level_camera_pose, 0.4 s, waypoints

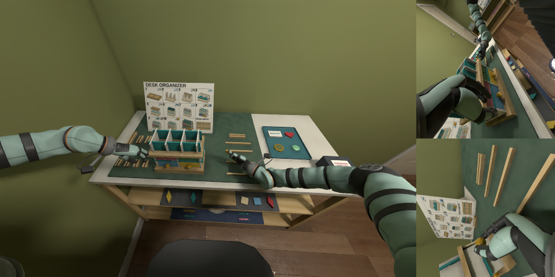R 100 524 410, -82 -42 38, -12 79 60, 7, tips 13 26 104, 13 53 105, 5 38 53. L -275 458 317, 0 99 17, -96 5 -27, 20, tips 12 -23 105, 18 -56 105, 4 -56 105. Base. Camera 1436, 0 72 69, 100 0 0
R525631353418458538488579560007t500500500i500500500m500500500 L431615329500599517404505473020t500500500i500500500m500500500 B500500500

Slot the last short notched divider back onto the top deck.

R522631351424452544480582554000t501508498i501491497 L431615329500599517404505474020t500499500
